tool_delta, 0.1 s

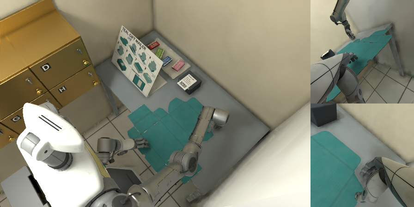R 325 1302 505, -29 92 -27, 68 40 61, 50, tips 13 18 134, 25 84 136, 6 84 135, -11 84 131. L -158 1348 375, 15 99 -2, -94 13 -32, 104, tips 6 39 115, 25 -143 112, 7 -142 112, -12 -143 108. Base. Camera 2146, -2 89 46, 100 2 0

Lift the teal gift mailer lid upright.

R501507508498500500499t500499500i500500500m500499500r500500500 L508502509500500498500t500499501i500500500 B500500500
